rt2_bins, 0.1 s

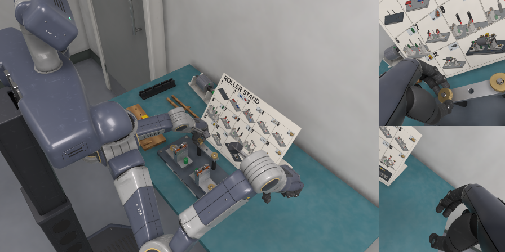R 371 -520 368, 0 0 -100, 100 0 0, 37, tips 15 21 124, 24 73 125, 6 73 125, -10 40 66, -22 39 60. L 477 -73 111, 1 0 -100, -95 -30 -1, 17, tips 18 -33 123, 25 -66 126, 5 -64 125, -10 -40 63, -21 -39 57. Base. Camera -109 -775 1130, 43 56 -71, 79 -61 0

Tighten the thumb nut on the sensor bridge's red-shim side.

0 128 128 128 128 128 128 156 128 128 128 128 128 128 128 128 128 128 128 128 128 128 128 128 129 128 128 128 112 251 128 128 128 128 128 128 128 128 128 128 128 128 128 128 128 128 128 128
